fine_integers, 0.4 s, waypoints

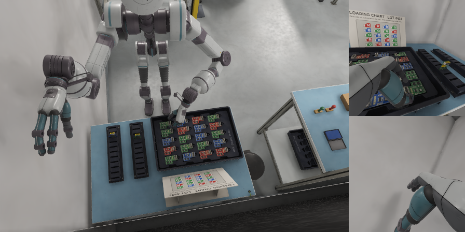R 931 -233 903, 81 0 -59, 59 -1 81, 119, tips 21 -14 152, 30 130 154, 6 130 154. L 546 126 68, 4 -60 -80, -100 -9 3, 23, tips 21 -27 153, 23 -86 155, 9 -55 81. Base. Camera 1155 101 1582, -40 3 -92, 5 100 2
93051,-23349,90314,16583,16515,8519,11900,2131,-1363,15189,2994,12964,15358,575,13030,15450,54621,12613,6755,19478,-17584,6200,2294,2118,-2719,15340,2254,-8649,15502,874,-5457,8101,0,0,0

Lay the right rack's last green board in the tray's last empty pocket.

93003,-23361,90373,16600,16559,8471,11900,2124,-1353,15192,2996,12954,15362,572,13023,15453,55524,13997,12825,19472,-17587,6202,2692,2118,-2528,15289,2206,-9031,15484,874,-5415,9145,19,-37,-1
